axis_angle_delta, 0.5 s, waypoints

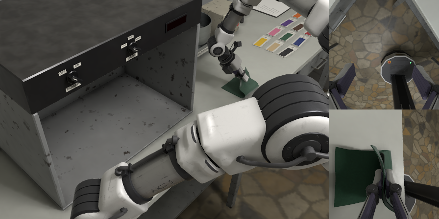R 184 -658 914, -64 -3 -77, -62 61 49, 3. L 680 247 1120, 0 0 -100, 0 -100 0, 96. Camera 595 554 1800, -4 -75 -66, -100 5 1

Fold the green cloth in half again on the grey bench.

right position: 0.6 -1.0 -0.8; rotation: 0.63 0.76 0.13 3.9; gripper: 0.0
left position: -0.1 0.0 0.1
